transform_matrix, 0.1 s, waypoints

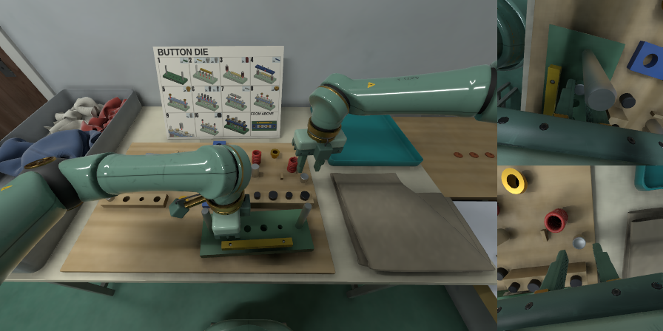R 515 -167 82, 0 0 -100, 10 -100 0, 38. L 356 42 59, 0 0 -100, 100 6 0, 16. Base. Head 0 50. Camera 173 0 498, 64 0 -77, 0 -100 0
right matrix: 0.995 0.097 -0.002 0.515 0.097 -0.995 -0.002 -0.167 -0.002 0.002 -1.000 0.082; gripper: 0.038
left matrix: -0.059 0.998 -0.001 0.356 0.998 0.059 0.002 0.042 0.002 -0.001 -1.000 0.059; gripper: 0.016
base: 0.000 0.000 0.000
head: -0.002 0.874

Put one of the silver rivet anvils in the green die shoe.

right matrix: 0.995 0.097 -0.001 0.515 0.097 -0.995 -0.002 -0.167 -0.002 0.002 -1.000 0.082
left matrix: -0.051 0.999 0.001 0.355 0.999 0.051 0.003 0.041 0.003 0.001 -1.000 0.060; gripper: 0.000
head: -0.003 0.874
